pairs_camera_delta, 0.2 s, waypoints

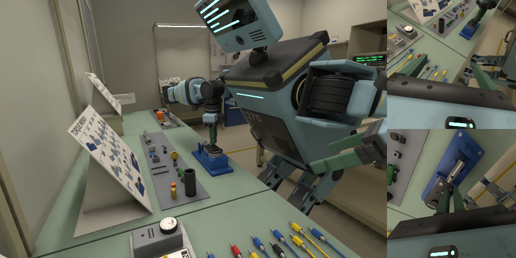R 82 48 807, 5 96 29, 38 -29 88, 11. L 263 52 382, -53 41 74, 72 -23 65, 110. Base. Camera 368, -6 -96 -28

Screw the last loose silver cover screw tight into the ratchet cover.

R: position x=+0 y=-4 z=-1 rotation rx=-0.4 ry=-7.3 rz=-2.1 | L: position x=+0 y=+0 z=+0
